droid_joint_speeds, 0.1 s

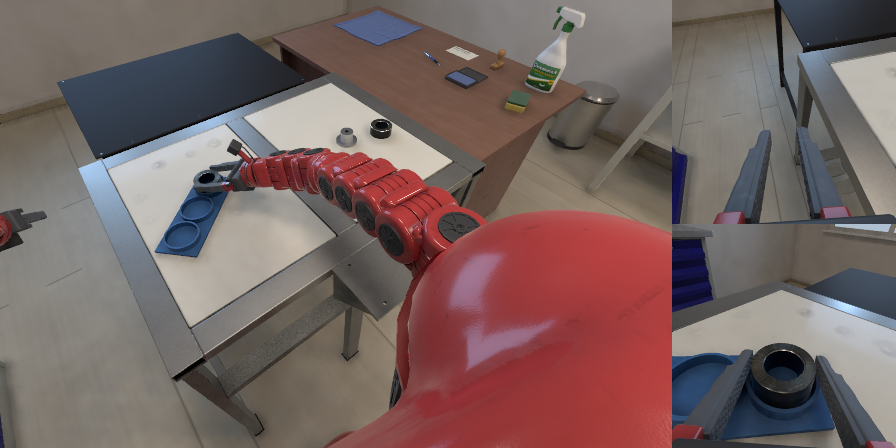R joints 55 30 -25 -7 93 -12 69, 841 -179 40, 76 54 -35, 58 -81 0, 66. L joints 36 38 -24 -10 42 -6 154, 888 176 93, 76 -16 -62, -18 -98 3, 27. Torso joints 546. Camera 146 -48 617, 50 -40 -77, -62 -78 0

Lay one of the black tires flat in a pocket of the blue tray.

[-0.04, -0.01, 0.03, 0.00, -0.02, 0.00, -0.01, 0.30, 0.00, 0.00, 0.00, 0.00, 0.00, 0.00, 0.00, 0.66, 0.000]
